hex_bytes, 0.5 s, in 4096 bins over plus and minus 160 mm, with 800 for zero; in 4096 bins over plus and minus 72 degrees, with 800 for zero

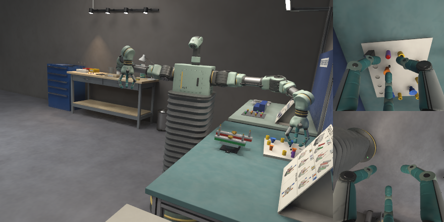R -267 243 1745, 0 100 0, -94 0 35, 63, tips 0 -39 147, 34 20 147, -34 20 147. L 734 413 1253, 0 100 0, -100 0 -5, 42, tips 0 29 146, 25 -15 146, -25 -14 146. Base. Camera 513, 2 23 97, 100 -7 0

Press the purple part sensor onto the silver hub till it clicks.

8008008008008008008FD80080080080080080080080080080180380C8007FB801B44800800800800800800800800800800800800
